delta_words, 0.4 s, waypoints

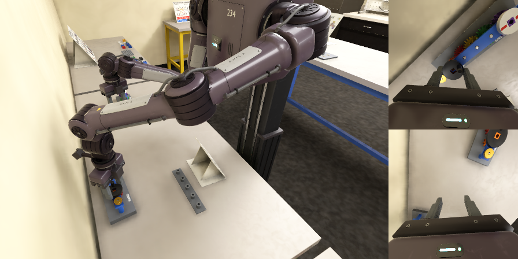R -356 529 890, 1 100 -1, 65 0 76, 55. L -267 603 469, 0 100 0, 30 0 95, 51. Base. Camera 699, 0 60 80, 100 0 0

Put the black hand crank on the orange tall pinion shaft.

R left 1 near 1 tipaway 0 L left 3 down 3 near 3 tipaway 0 close 10 B500500499
